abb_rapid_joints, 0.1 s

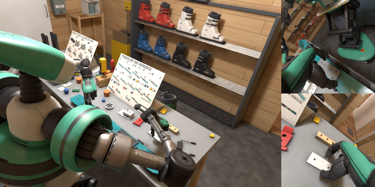R joints 50 64 -61 115 31 -71 75, 507 -272 40, 2 1 -100, 94 -34 2, 52, tips 15 13 125, 23 80 126, 6 80 125, -10 40 66, -21 39 60. L joints 95 49 -95 91 125 -85 -96, 437 157 127, 2 0 -100, 70 72 2, 75, tips 15 -2 125, 24 -92 126, 6 -92 125, -10 -40 66, -22 -39 59. Torso joints 253. Base. Camera -255 -528 817, 75 37 -55, 47 -88 5
T_ROB_R: MoveAbsJ [50.2,64.3,-61.5,115.3,30.7,-71.2,75.2], vmax, fine, tool0;
T_ROB_R: g_MoveTo 51.9;
T_ROB_R: Set_thumb [15.0,13.4,124.6];
T_ROB_R: Set_index [23.3,80.0,125.5];
T_ROB_R: Set_middle [6.5,80.5,125.4];
T_ROB_R: Set_ring [-10.0,40.3,66.4];
T_ROB_R: Set_little [-21.5,39.1,59.9];
T_ROB_L: MoveAbsJ [94.8,48.8,-95.2,91.5,124.9,-84.8,-95.6], vmax, fine, tool0;
T_ROB_L: g_MoveTo 74.8;
T_ROB_L: Set_thumb [15.2,-2.0,124.6];
T_ROB_L: Set_index [24.0,-91.5,125.5];
T_ROB_L: Set_middle [6.2,-92.1,125.5];
T_ROB_L: Set_ring [-9.8,-40.3,66.1];
T_ROB_L: Set_little [-21.5,-38.6,59.2];
Set_torso [253.1];
Set_base [0.0,0.0,0.0];

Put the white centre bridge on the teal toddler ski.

T_ROB_R: g_MoveTo 52.3;
T_ROB_R: Set_thumb [15.0,13.1,124.6];
T_ROB_R: Set_index [23.3,80.2,125.5];
T_ROB_R: Set_middle [6.5,81.1,125.4];
T_ROB_R: Set_ring [-10.8,40.3,66.0];
T_ROB_R: Set_little [-21.2,39.2,60.0];
T_ROB_L: MoveAbsJ [94.6,53.7,-94.6,94.9,124.6,-80.2,-88.4], vmax, fine, tool0;
T_ROB_L: g_MoveTo 74.6;
T_ROB_L: Set_thumb [15.0,-1.5,124.7];
T_ROB_L: Set_index [24.0,-91.3,125.5];
T_ROB_L: Set_middle [6.6,-92.2,125.4];
T_ROB_L: Set_ring [-9.7,-39.9,65.9];
T_ROB_L: Set_little [-21.1,-38.6,58.4];
